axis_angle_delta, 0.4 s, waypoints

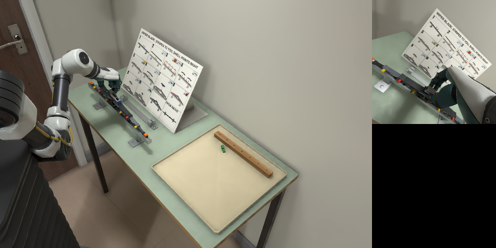R 517 -311 152, 1 -2 -100, 62 -78 3, 10, tips 15 34 124, 24 60 125, 6 59 125, -10 43 56, -21 40 53. Base. Camera -518 -532 916, 73 -6 -68, -8 -100 0

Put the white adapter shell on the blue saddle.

position: 0.0 -0.1 -0.3; rotation: 0.11 0.11 0.99 0.5; gripper: 0.0; thumb: 0.1 1.2 -0.4; index: -0.1 -0.5 -0.2; middle: 0.0 -0.7 -0.3; ring: 0.0 -0.1 0.0; little: 0.1 0.0 0.0
base: 0.0 0.0 0.0
